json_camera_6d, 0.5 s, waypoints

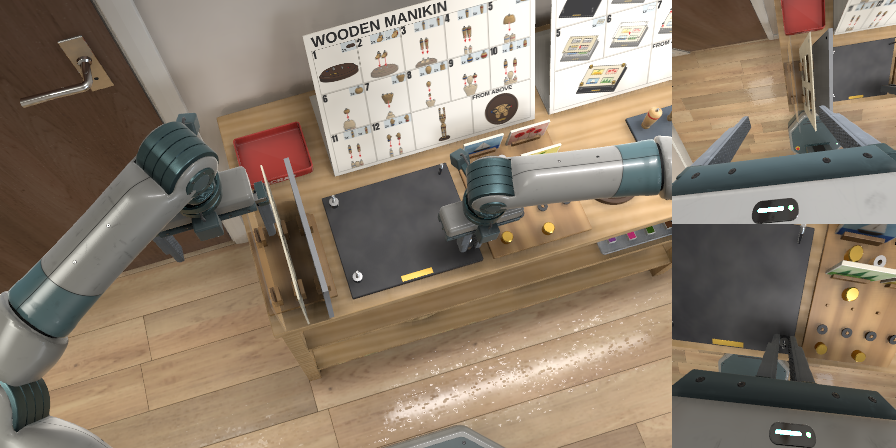R 246 33 1255, 5 35 93, 96 -28 5, 17. L -165 22 999, 4 35 94, 96 -28 6, 128. Base. Camera 1233, -5 -35 -94
{"right": {"position": [0.246, 0.033, 1.255], "rotation": [-0.279, -0.892, 0.356, 0.959, -0.280, 0.050], "gripper": 0.017}, "left": {"position": [-0.165, 0.022, 0.999], "rotation": [-0.284, -0.893, 0.349, 0.958, -0.281, 0.060], "gripper": 0.128}, "base": [0.000, 0.000, 0.000]}

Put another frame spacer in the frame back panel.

{"right": {"position": [0.246, 0.034, 1.261], "rotation": [-0.279, -0.892, 0.356, 0.959, -0.280, 0.050], "gripper": 0.000}, "left": {"position": [-0.165, 0.022, 0.999], "rotation": [-0.284, -0.893, 0.349, 0.958, -0.281, 0.060], "gripper": 0.128}, "base": [0.000, 0.000, 0.000]}
